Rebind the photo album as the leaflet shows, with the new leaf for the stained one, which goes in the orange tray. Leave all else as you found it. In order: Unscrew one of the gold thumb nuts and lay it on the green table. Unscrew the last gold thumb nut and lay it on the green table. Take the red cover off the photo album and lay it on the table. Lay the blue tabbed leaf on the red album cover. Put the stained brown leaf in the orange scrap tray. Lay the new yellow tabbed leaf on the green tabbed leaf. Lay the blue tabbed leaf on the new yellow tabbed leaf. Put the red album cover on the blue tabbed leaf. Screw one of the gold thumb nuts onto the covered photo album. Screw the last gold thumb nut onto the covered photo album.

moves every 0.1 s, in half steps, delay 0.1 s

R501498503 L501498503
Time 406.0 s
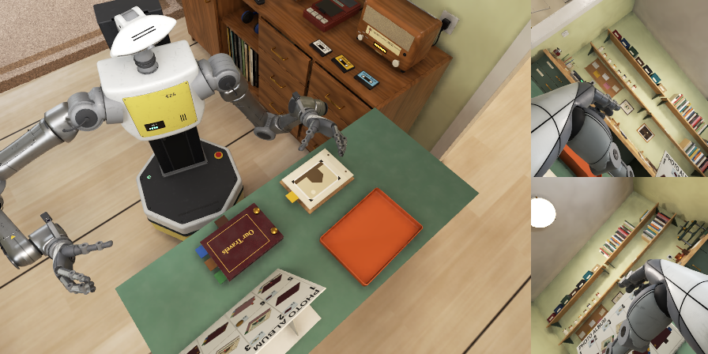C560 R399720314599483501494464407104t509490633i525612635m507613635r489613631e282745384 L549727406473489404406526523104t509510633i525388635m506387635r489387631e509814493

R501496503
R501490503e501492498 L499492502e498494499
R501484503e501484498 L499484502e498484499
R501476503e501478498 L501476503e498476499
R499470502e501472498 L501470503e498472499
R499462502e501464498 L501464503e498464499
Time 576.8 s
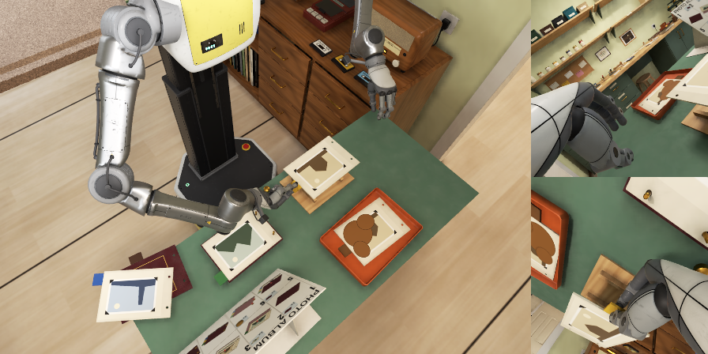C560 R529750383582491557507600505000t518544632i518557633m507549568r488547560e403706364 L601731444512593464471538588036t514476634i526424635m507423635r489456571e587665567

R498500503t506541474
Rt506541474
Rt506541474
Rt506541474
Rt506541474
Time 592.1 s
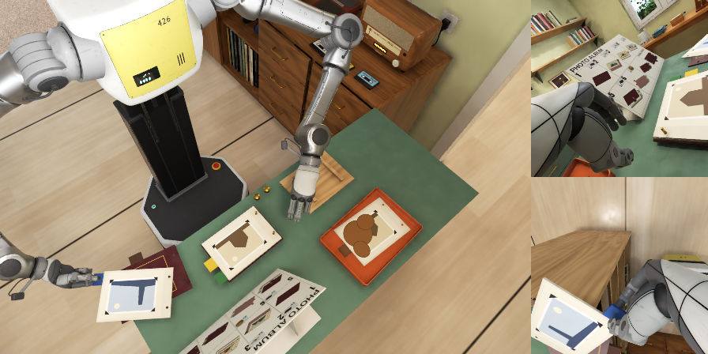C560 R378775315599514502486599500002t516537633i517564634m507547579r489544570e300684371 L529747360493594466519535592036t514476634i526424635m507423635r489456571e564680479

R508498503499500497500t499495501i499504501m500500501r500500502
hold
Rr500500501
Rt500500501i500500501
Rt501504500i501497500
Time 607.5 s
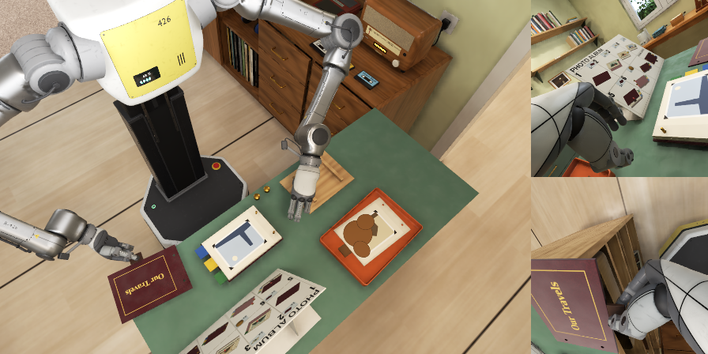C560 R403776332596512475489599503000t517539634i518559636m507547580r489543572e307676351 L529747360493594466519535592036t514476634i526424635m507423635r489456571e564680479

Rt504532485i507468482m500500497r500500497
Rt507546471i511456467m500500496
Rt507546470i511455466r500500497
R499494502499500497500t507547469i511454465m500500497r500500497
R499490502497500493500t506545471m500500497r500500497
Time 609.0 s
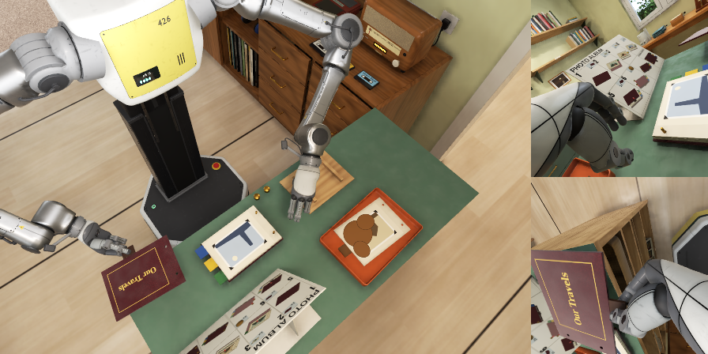C560 R403758332597497475502600497000t518546632i517560636m507548568r489546560e301668355 L529747361493594466519535592036t514476634i526424635m507423635r489456571e564680479

Rt504540475
Rt504540475
R503498502t504540475
R513496506497498501500t504540475
R528492512496496502500t504539475
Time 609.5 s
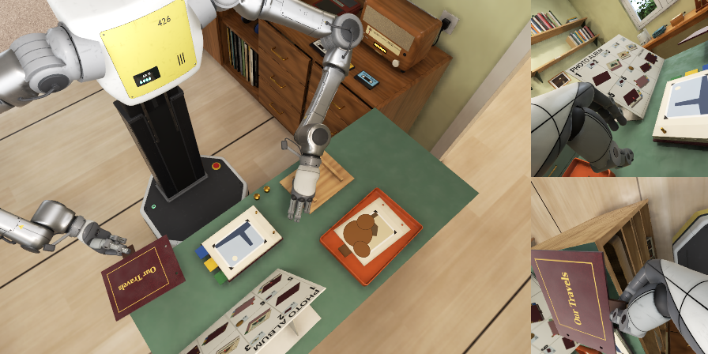C560 R403757332597496475503600496000t518546632i517560636m507549568r489547560e301668355 L529747360493594466519535592036t514476634i526424635m507423635r489456571e564680479

R552490523495496504500t504539475i512448461
R575486532493494507500t504539475
R588484538493492510500t504539475
R597482542493490510500t504539475e523590540
R600482542492490509500t503539475e539596534
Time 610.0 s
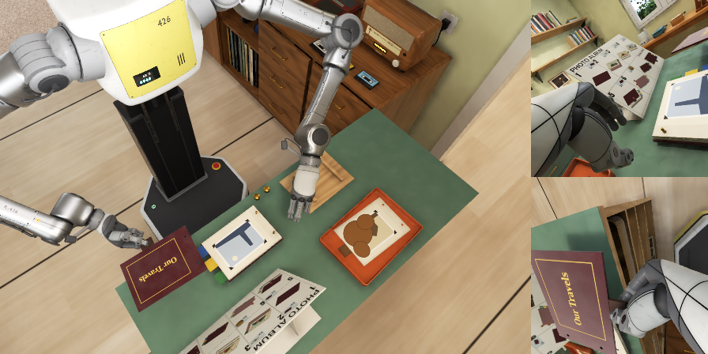C560 R417755337598500479498600492000t518546632i517560636m507549568r489547560e302681363 L529747360493594466519535592036t514476634i526424635m507423635r489456571e564680479

R600482542492490509500t503539476
R600482542493490510500t503539476
R600482542493490510500t503539475
R600484542493492510500t503538476i513447460
R595488541494492508500t503538476e593578503
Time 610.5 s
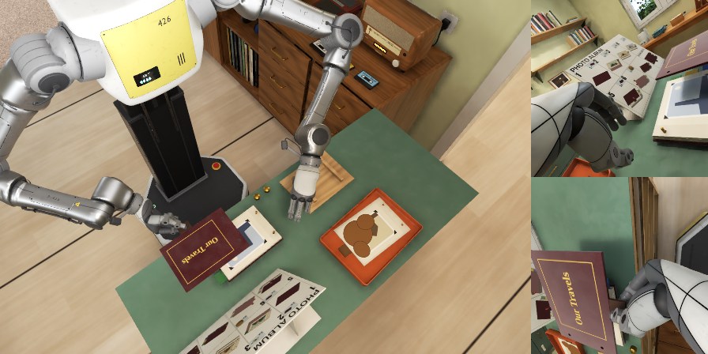C560 R447751350599509490490598484000t518547632i517561636m507549568r489547560e317707371 L529747361493594466519535592036t514476634i526424635m507423635r489456571e564680479

R585492539497494505500t503538476e588562500
R574496534498496503500t503538476e579552506
R551500525t503538476e559536509
R530500516t502538476e537522506
R512500508t502538476e519510501
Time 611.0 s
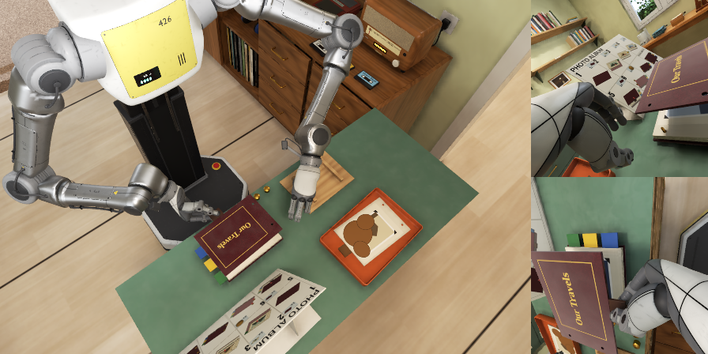C560 R468750359599513494486597481000t518547632i517561636m507549568r489547560e338723373 L529747361493594466519535592036t514476634i526424635m507423635r489456571e564680479

Rt502538476e506502499
Rt502538476
Rt502538476i513446459
R499498502t502538477
Rt502537477
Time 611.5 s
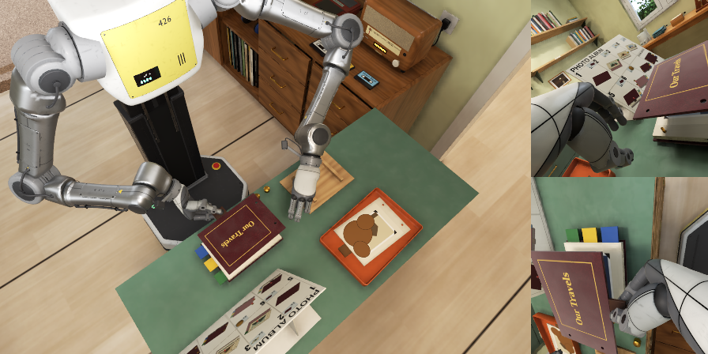C560 R470751360599514494486597481000t518547632i517561636m507549568r489547560e340725374 L529747361493594466519535592036t514476634i526424635m507423635r489456571e564680479

R499502502t502537477
R497510501498502499500t501537477
R497524501t501537477
R496538502496502499500t501537477
R496542502496504499500t501537477
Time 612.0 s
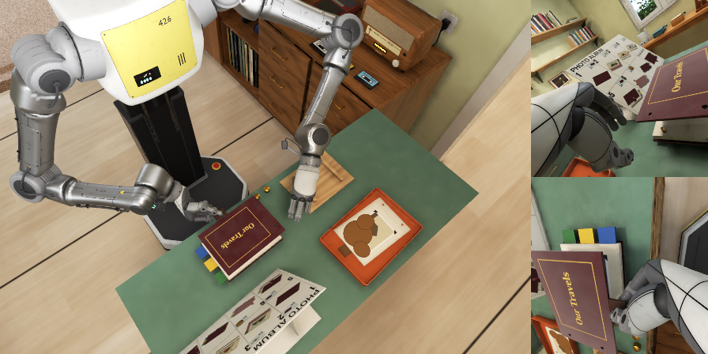C560 R470755360599513493486597480000t518547632i517561636m507549568r489547560e340725375 L529747361493594466519535592036t514476634i526424635m507423635r489456571e564680479

R496538502t501537477
R496528502t501537477i513446458
R499518502t501537477
R497510501t501537477
R497508498497500501500t500537477
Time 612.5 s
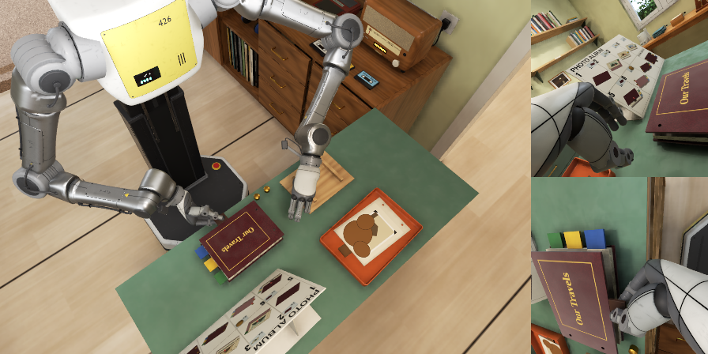C560 R470763361599513491485597479000t518547632i517561636m507549568r489547560e340726379 L529747361493594466519535592036t514476634i526424635m507423635r489456571e564680479

R497508498t500537477
R500502500499500502500t500537478
R502498501499500502500t500537478
R503496502497500501500t500537478
R502498504496500502500t500537478
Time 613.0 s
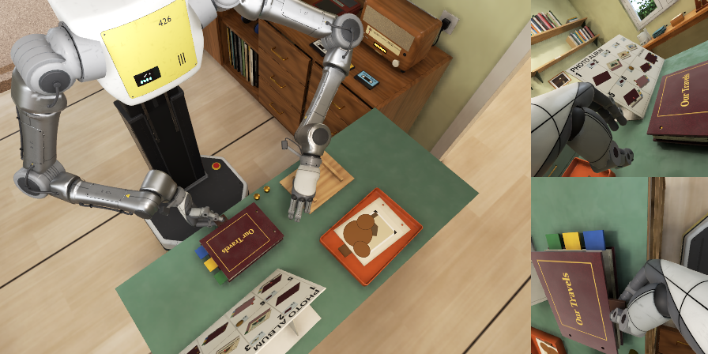C560 R470765360599514491484596478000t518547632i517561636m507549568r489547560e340727379 L529747361493594466519535592036t514476634i526424635m507423635r489456571e564680479

R499498504t500536478e506506516
R497498505t500536478e504508522
R497498505499500502500t499536478i512445457e502506521
R496498502t499536478e503504517
R496498499497500501500t499536478
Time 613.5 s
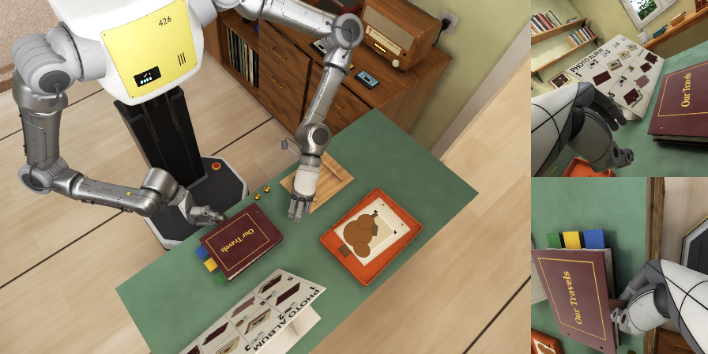C560 R470764361598516491482596477000t518547632i517561636m507549568r489547560e341728383 L529747361493594466519535592036t514476634i526424635m507423635r489456571e564680479

Rt499536478
R497498498497502501500t499536478
R498498499t499536478i512445457e509508518
R502498501496500502500t499536478e513512538
R501500503495500504500t498536479e516514547
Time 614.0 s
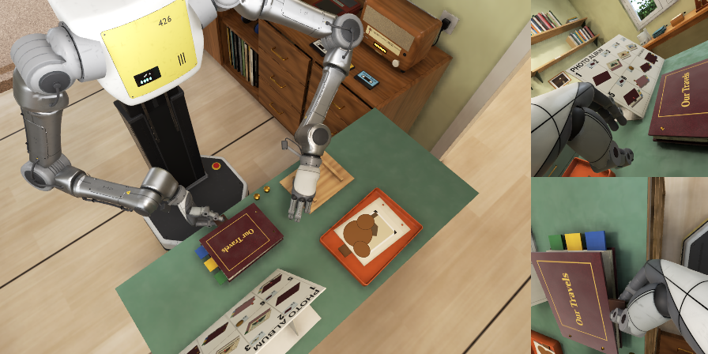C560 R470765360598518490481595475000t518547632i518561636m507549568r489547560e342729386 L529747361493594466519535592036t514476634i526424635m507423635r489456571e564680479

R501498503498500503500t498536478e518514549
R499498502498500503500t498536478e513510538
Rt498536478e508504517
Rt498536478i512445456
Rt498535478
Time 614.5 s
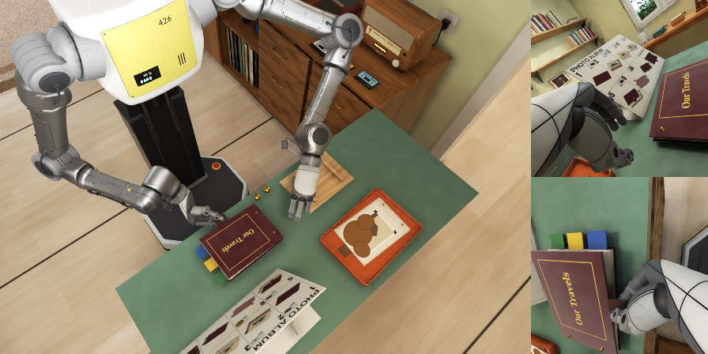C560 R470765361597520490478594473000t518547632i517561636m507549568r489547560e345731396 L529747361493594466519535592036t514476634i526424635m507423635r489456571e564680479

Rt498535479
R499498502501500498500t498519491i506467484
Rt500499500i500499500
R497500501507502497500i500501500
R497502501517502497500i500502500
R497504501525504495500
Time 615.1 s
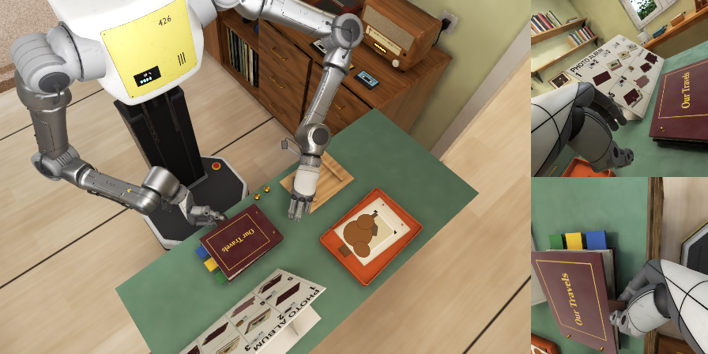C560 R470765361598520490478595476000t518544633i517562636m507549568r489547560e345731396 L529747361493594466519535592036t514476634i526424635m507423635r489456571e564680479

R498504499531504494500t500501500
R497502498529504500500t500496500i500503499
R497500498521502512500t498490501i499505499m500498504r500498505
R499502502511502522500t499493501i499503499
R503500502506500531500t499492501i499504499m500497505r500499506
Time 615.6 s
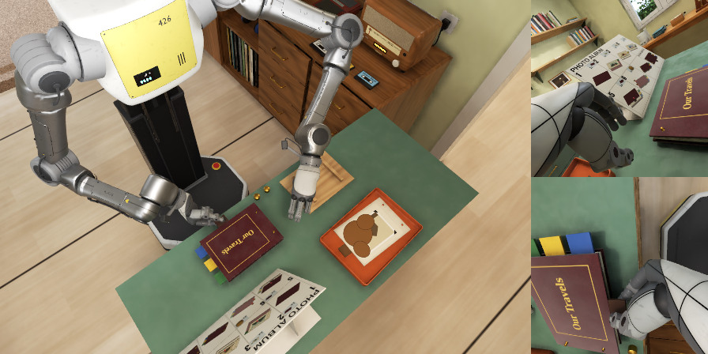C560 R470766360597523491477597501000t517541633i517567636m507548569r489546561e346731391 L529747361493594466519535592036t514476634i526424635m507423635r489456571e564680479

R502500501503500534500t499495501i499504499m500500506r500499505
R503500499504500537500r500499505
R503502499503500531500i500500501m500500503
R502500501501500523500t500499500i500497501m500500502
R499500502501500513500m500500502r500500501
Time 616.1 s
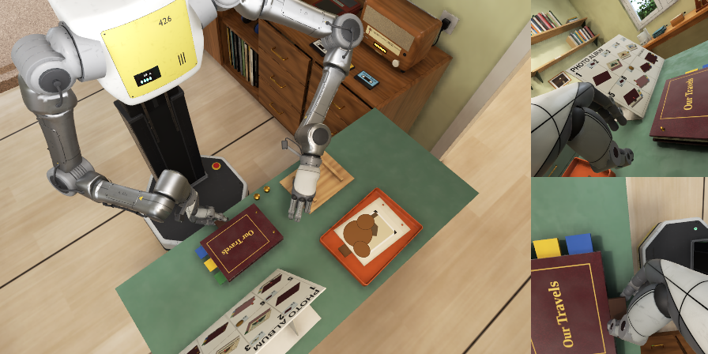C560 R470768360586551492450586505011t516533634i516573635m507546577r489544570e359734384 L529747361493594466519535592036t514476634i526424635m507423635r489456571e564680479

R498498499
Rm499501502
hold
hold
R492500502 L495500504502496501500
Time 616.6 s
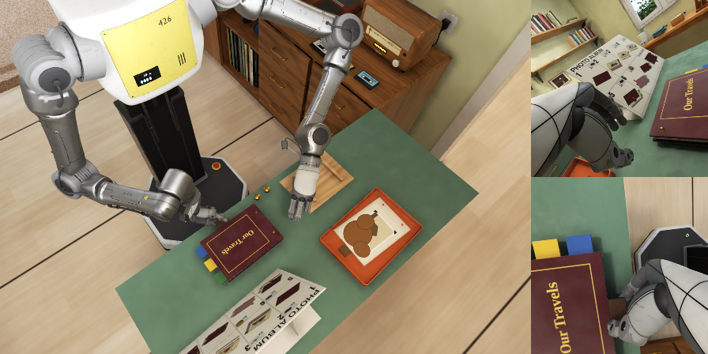C560 R470768360583555493445583505010t516532634i516570636m506547579r489544571e362734382 L529747361493594466519535592036t514476634i526424635m507423635r489456571e564680479

R484498501 L490500508502490501500
R473494504 L483502510504482501500
R463488504 L477504516506474502500
R463478497499496502500 L473502518507468505500
R473470486499492504500 L472504520507464505500i500499500
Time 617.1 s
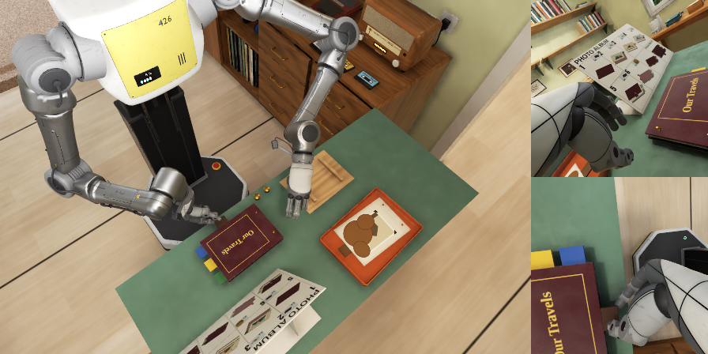C560 R464767361583556493445583505010t516532634i516570636m506547580r489544571e357733383 L526748364496595469503531595036t514476634i526424635m507423635r489456571e562684481

R495468468500484507500e516490448 L472506520508464503500
R516470448499476512500e537482411 L472506520509462504500t500501500m500499500
R536474433498470513500e554464372 L472506520509462504500
R545480424499468516500e562452363 L473506518508464503500i500499500
R547484425499468516500e567452388 L472506520508464503500e470544484
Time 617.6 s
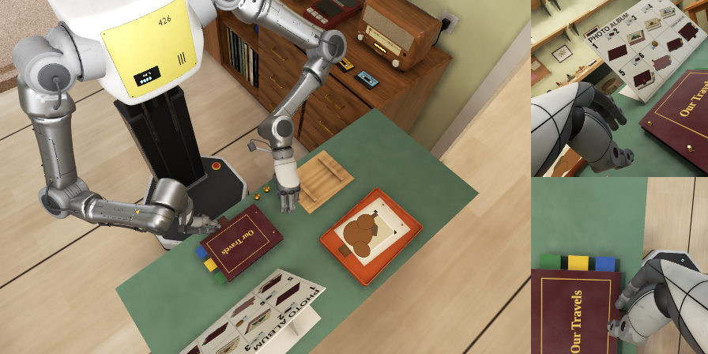C560 R467759349577563508437577491010t516532634i516570636m506547580r489544571e362728364 L519750369501597476468523592038t514476634i526423635m507422635r489456571e555696482

R541490433498470513500e561452411 L473506522508464503500e468542480
R530502453499478509500e545464438 L471506524508464503500
R518514471498486506500e529480469 L471506521509464504500t500501500m500499500
R507520486499492502500e516496491 L472506520509464504500
R502522497 L472504520508464503500
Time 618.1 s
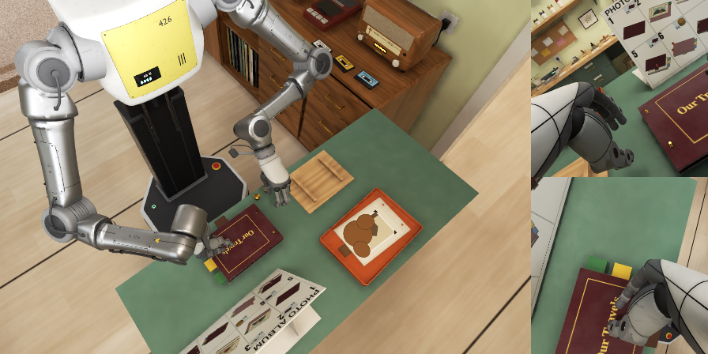C560 R476761335567571523433571477010t516532634i516570636m506547580r489544571e375718342 L512752375503599484438515577039t514477634i526422635m507422635r489456571e545708477

R499516502 L472506520509464504500
R499508502 L474506521509464504500i500499500
R499506502 L474508521509462504500
Ri499505501 L475508519509462504500t500501500m500499500e445536470
Ri499507501 L475506519509464504500
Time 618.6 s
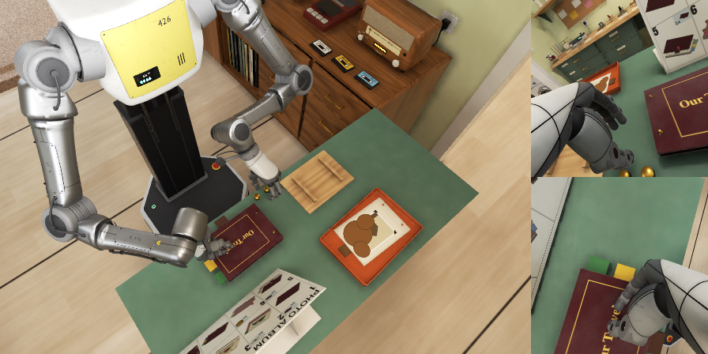C560 R475763335567570523434571477007t516532634i517565634m506547580r489544571e376718343 L505754381502600492415506552040t514477634i526421635m507421635r489456571e531721472

L476508517508466503500
Ri499509502 L477512516508470503500e406548496
Ri499510502 L481520514508474503500e374556513
L488528511504482501500e394542520
Ri498511502 L493534507503490499500e430524517
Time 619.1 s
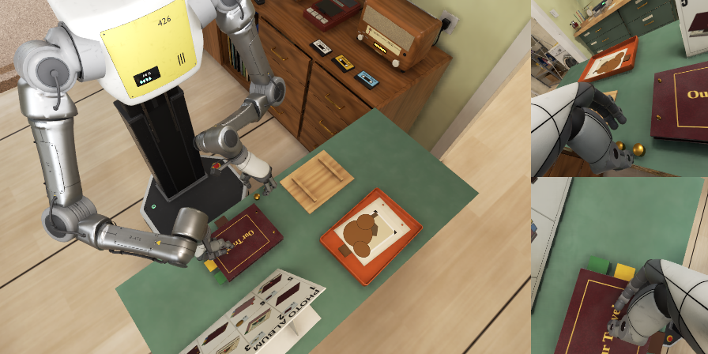C560 R476763335567570523434571477008t516532634i517565634m506547580r489544571e376718343 L499757385499600499404499526042t514478634i526421635m507420636r489456571e508732470

Ri498512502 L498528503501496498500e459512513
Ri498513503 L501518503e476506510
Ri498513503 L501510503e488504506
Ri498514503
hold
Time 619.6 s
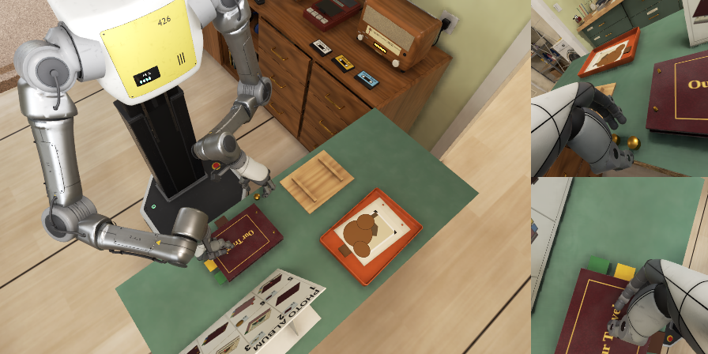C560 R476763335567570523434571476008t516532634i517566635m506547580r489544571e376718343 L499763386500600500403500524042t514478634i526421635m507420636r489456571e497736473

Ri498515502
L500500500t500499500i500501500m500501500
Ri497516502 L502510501e484504506
L501524503t500498500i500501500m500502500e469506513
Ri497517502 L501532503i500501500e478504514
L501534503
Ri497518502 L502528504
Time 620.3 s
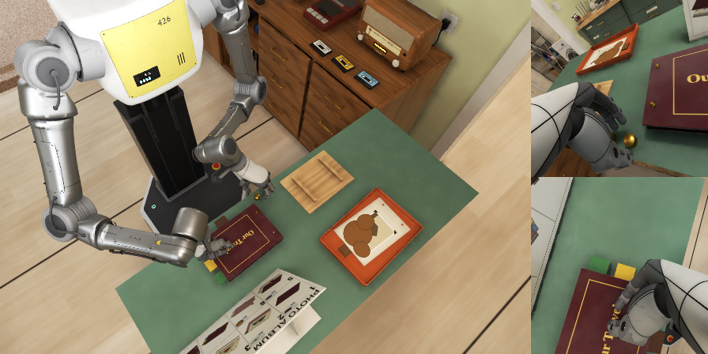C560 R476763335567570523434571476008t516532634i517567635m506547580r489544571e376718343 L499768386500600500403500523038t514476634i526422635m507422635r489456571e493737476

L502516501
Ri497519502 L500506500
hold
Ri497519502
Ri497520502 Lt501496500i500503500m500504500
Lt501495500i500505500m500505500
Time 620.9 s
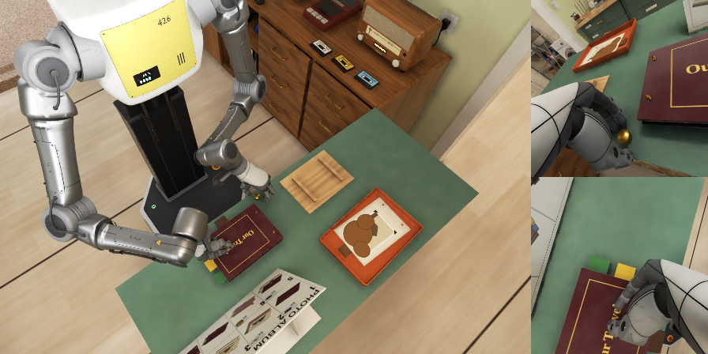C560 R476763335567570523434571476009t516532634i517567635m506547580r489544571e376718343 L499772386500600500403500524038t514476634i526422635m507422635r489456571e492737477

Lt501495500m500505500
Ri497521502 Lt501495500i500505500m500505500
Lt501495500i500505500m500505500
Lt501496500i500505500m500506500
Ri497522502 Lt501495500i500505500m500506500
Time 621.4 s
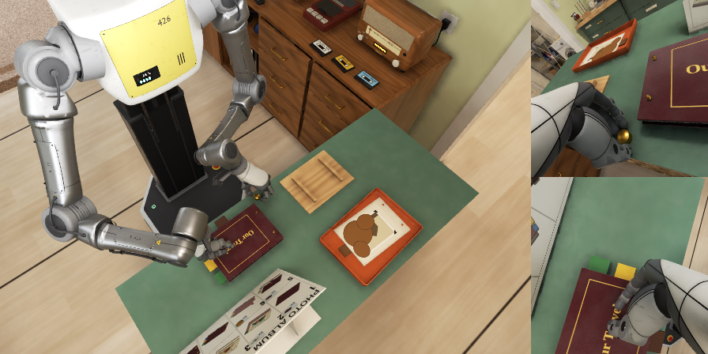C560 R476763335567570523434571476009t516532634i516568635m506547580r489544571e376718343 L499772386500600500403500524023t515469634i526430635m507430636r489456571e492737477

Lt501495500i500505500m500506500
Lt500500499i500501500m500503500
Ri497523502 Lt500494498i499502499m500503498r500500499
Lt501488496i499504498m499504497r500500497
Lt502484496i499507498m499506497
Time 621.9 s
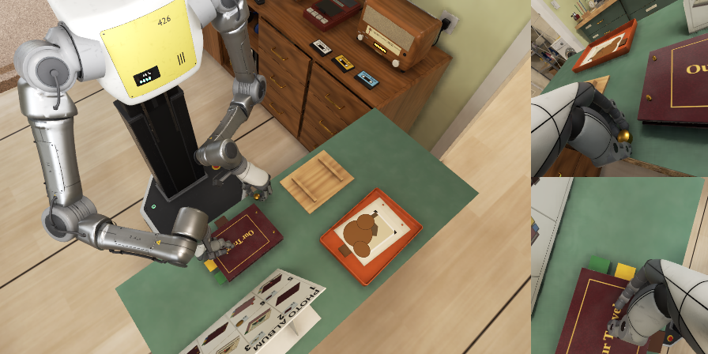C560 R476763335567570523434571476009t516532634i517568635m506547580r489544571e376718343 L499772386500600500403500524017t516467634i526433636m507436636r489456571e492737477

Lt501488497i499506499m500505498r500500497
Ri497523501 Lt501489497i499506498m500505498r500500497
Ri497524501 Lt501489497i499507498r500500497
Lt500491497i499506498m500504498r500500497
Lt500491497i499505498r500499497
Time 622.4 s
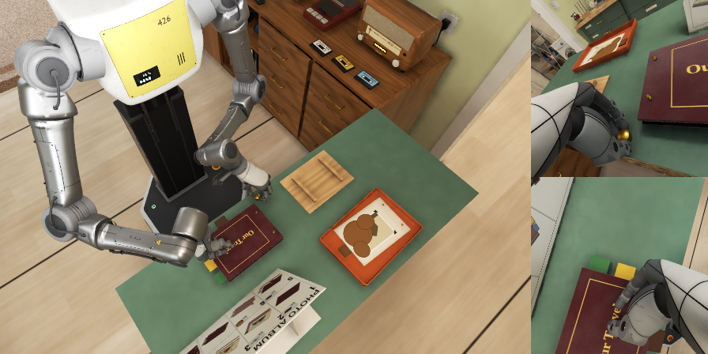C560 R476763335567570523434571476009t516532634i517568635m506547580r489544571e376718343 L499772386500600500403500524014t516465634i526433636m507435635r489456567e492737477

Lt500491497r500499497
Ri496523502 Lt500491498r500499497
Lt500491498
L500500500t500491498r500499498
Lt500490497
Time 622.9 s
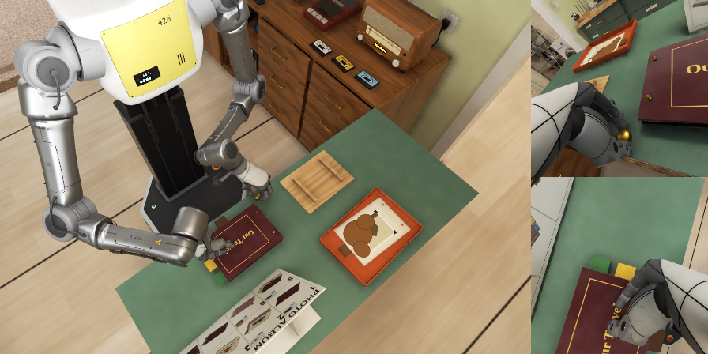C560 R476762335567570523434571476010t516532634i516569635m506547580r489544571e376718343 L499772386500600500403500524015t516465634i526433635m507436635r489455561e492737477

L500498500t500490497r500499499
Lt500490497
Lt500491498
Ri497523502 L500492500t500491498
L500484500t500491498
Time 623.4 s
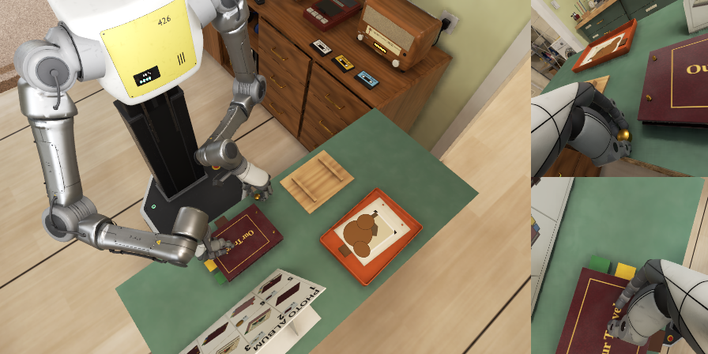C560 R476762335567570523434571476010t516532634i516569635m506547580r489544571e376718343 L499772386500600500403500524015t516465634i526433635m507436635r489454560e492737477

L501468496t500491497
L503454488t500490497
L513452467t500491497e513496453
L522458447t500491497e518492435
Ri496523502 L529470430t500491497m500503499e518488425
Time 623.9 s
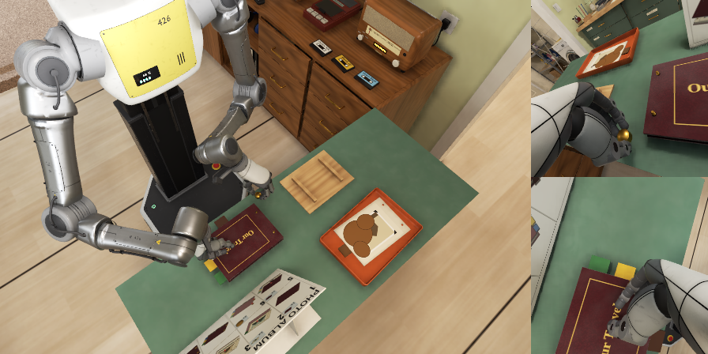C560 R476762335567570523434571476010t516532634i517569635m506547580r489544571e376718343 L501763382500600500403500524015t516465634i526433635m507436635r489454560e493737471

L532482422t500491498e516484424
L532492422t500490498m500504499e515482428
L528500427t500489497i499506499e515482435
L526502433t500487496i499507498m499505498e514482441
L526502440t500487496m499506498e511480449
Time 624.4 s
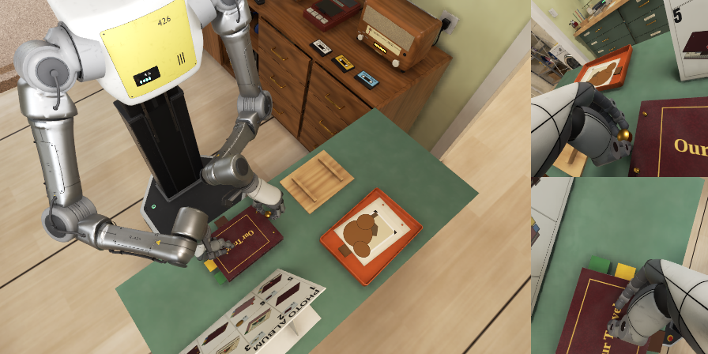C560 R476762335567570523434571476009t516532634i516569636m506547580r489544571e376718343 L509759362500600501403500524015t516465634i526433635m507435635r489454560e498732451

L518502456t500487496e509484462
L511500474t500487496
L505500489t500487496
Ri497524501 L502500497t500487496
Lt500487496m500505497
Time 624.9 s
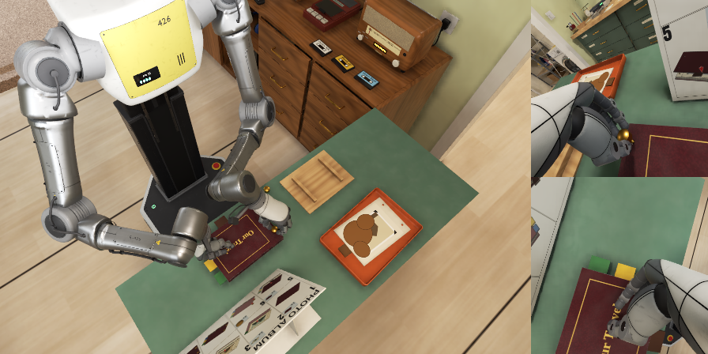C560 R476762335567570523434571476009t516532634i516569636m506547580r489544571e376718343 L513760351500600500403500523014t516464634i526433635m506436635r489454560e499729443

Ri497525501 Lt499487496
Lt499487496
Ri496525502 L499502502t499487496m500505498
L498506503t499487496
L498508503t499487496
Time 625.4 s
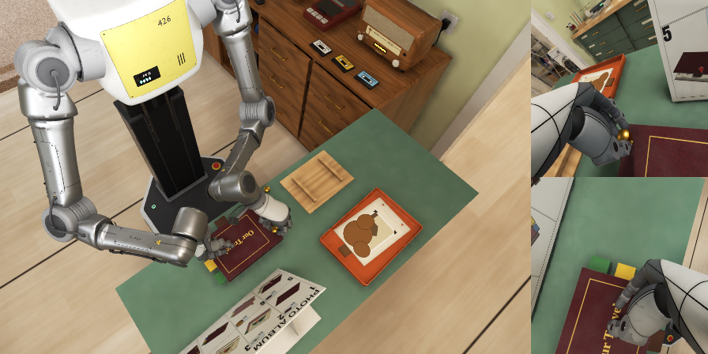C560 R476762335567570523434571476010t516532634i516569635m506547580r489544571e376718343 L513760351500600500403500524014t516464634i526433635m506436635r489454560e499729443

L499510502t499487496
L500508500t499487496
L501506498t499487496
L502504501t499487496
Lt499487496i499508498
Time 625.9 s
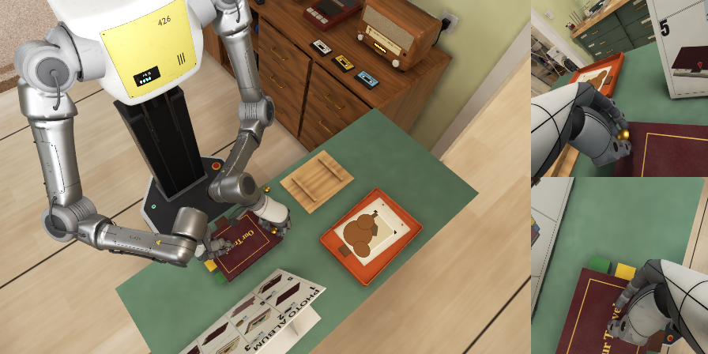C560 R476762335567570523434571476010t516532634i516569636m506547580r489544571e376718343 L513763351500600500403500524014t516464634i526433635m507436635r489454560e499729443

L501502503t499487496
L499502504t499487496
Ri497525501 Lt499487496
L498500503t499487496
L497500501t499487496
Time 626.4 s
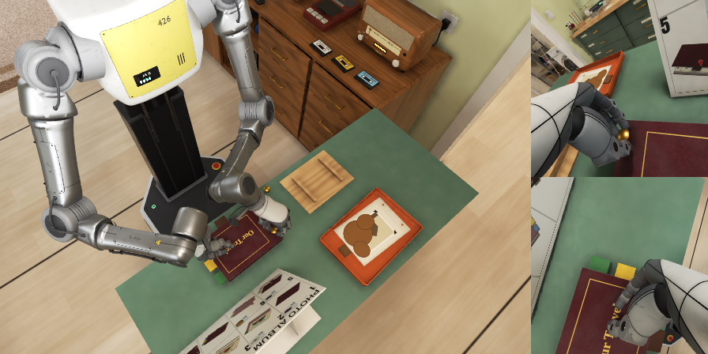C560 R476762335567570523434571476010t516532634i516569636m506547580r489544571e376718343 L513763352500600500403500524014t516464634i526433635m507436635r489454560e499730444

L496500499t499488496i498508497
L497502498t499488496
Ri496526501 L499502497t498488496
Lt498488496
L501500498t498488496
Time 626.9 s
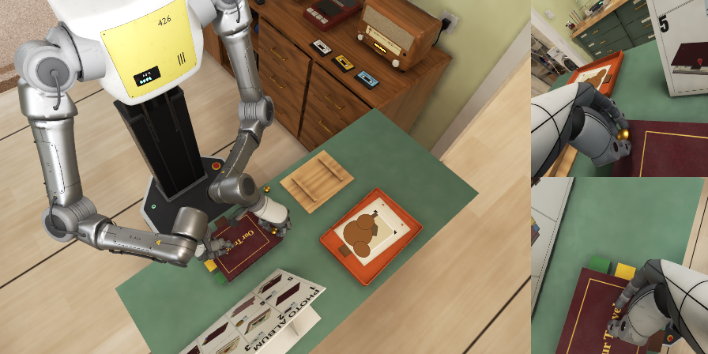C560 R476762335567570523434571476010t516532634i516569635m506547580r489544571e376718343 L513764351500600500403500523014t516464634i526433635m507436635r489454560e499730444

Lt498488496
L499502502t498487496
Lt498487496m500504499
Lt498487496
Lt498487496
Lt498487496
L500500500500508500500t498488496
L500500500500546500500t498488496
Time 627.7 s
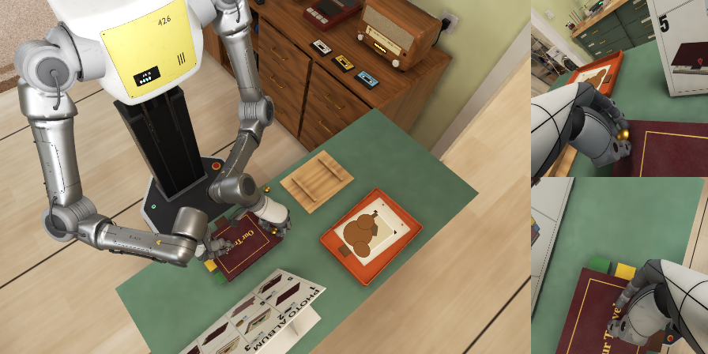C560 R476762335567570523434571476010t516532634i516569635m506547580r489544571e376718343 L513764351500600500403500524014t516464634i526434635m507436635r489454560e499730444

L500502500500588500500t498487496e591490562
L500502500499606502500t498489497i499507498
L500500500499610502500t498488496e619458560
L497500501499610502500t498488496
L497500501501610503500t498487496
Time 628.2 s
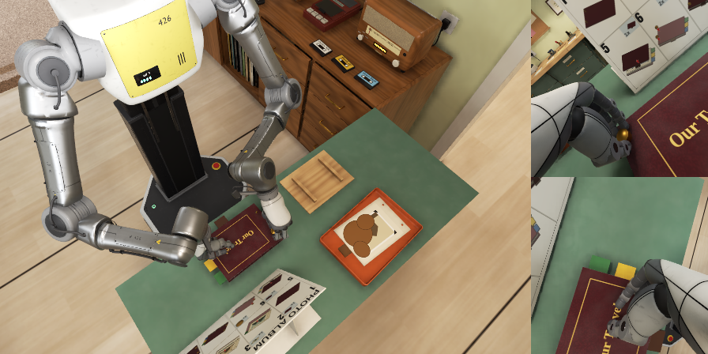C560 R476762335567570523434571476010t516532634i516570635m506547580r489544571e376718343 L513764351502600500454500589014t516464634i526434635m507436635r489454560e521725457

L497500501499610504500t498488497i498508498m500505498e624398500
L494500501499608504500t497488497
L496500502502606504500t497488496
L497500501502602504500t497487496i499507498e574368420
L502500501502594504500t497487496
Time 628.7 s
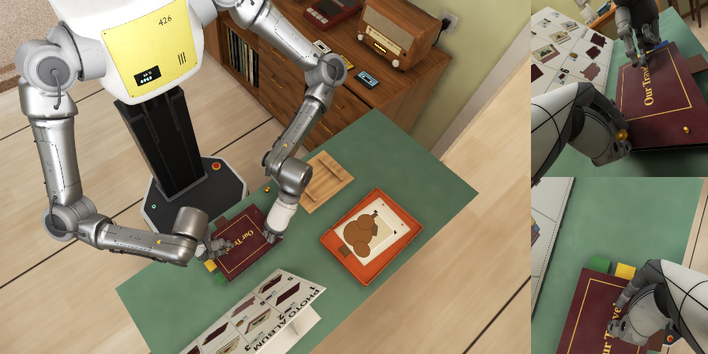C560 R476762335567570523434571476010t516532634i516570635m506547580r489544571e376718343 L513765351502600500553499585014t516465634i525434635m506436635r489454560e552696454

Ri497524502 L502498501501590503500t497487496m500504498
L502498501502594501500t497487496
L500498500503602502500t497488496
L498498499503610502500t497489496
L497498501503610499500t497489496m500506498
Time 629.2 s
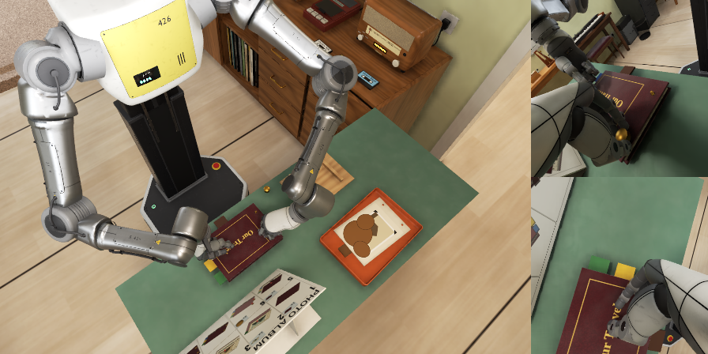C560 R476762335567570523434571476010t516532634i516569636m506547580r489544571e376718343 L513765351501600499598500520013t516464634i526433635m506435635r489454560e553680432

L499498502503610499500t497488496
L499496502504610498500t497488496m500505498e420486401
L499498502502610497500t497488496
L502498501502610497500t497487496
L502496501502610497500t496487496e440486446
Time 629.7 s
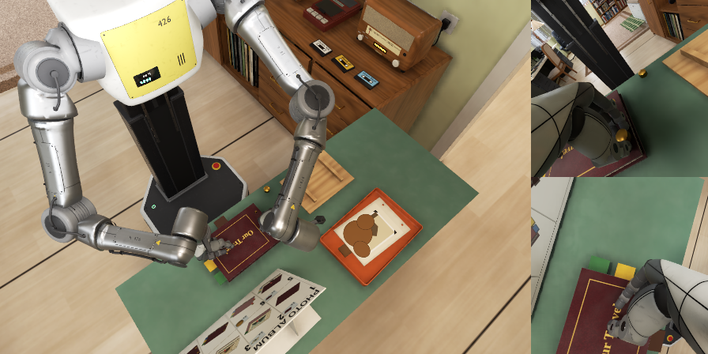C560 R476762335567570523434571476010t516532634i516569636m506547580r489544571e376718343 L513765351499600499559500419014t516465634i525434635m506436635r489454560e535678408

L502496501501610496500t496487496
Ri496525501 L502496501501590496500t496487496
L502496501502546497500t496488497
Lt496487496
Lt496487496
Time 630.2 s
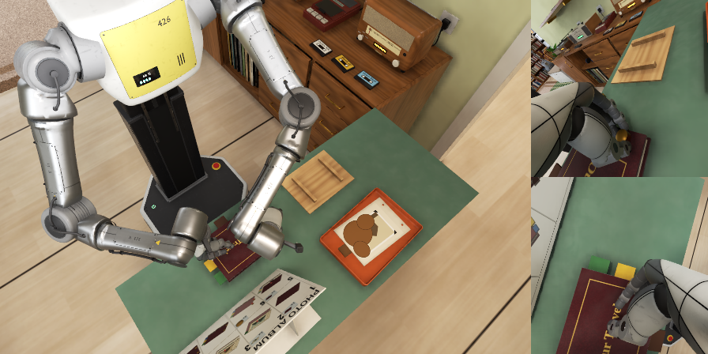C560 R476762335567570523434571476010t516532634i516569635m506547580r489544571e376718343 L513764351500600500490500400014t516465634i525434635m506436635r489454560e527675400

Lt496487496
L501498503500500500500t496487496
Ri497526501 Lt496487496
Lt496487496
Lt496487496
Lt496487496
Lt496487496
Lt495487496
Lt495487496
Lt496490497i499505498m500503498
Ri496526502 Lt499497499i500502499m500501499
Lt500501500i500499500m500499500
hold
Li500499500m500499500
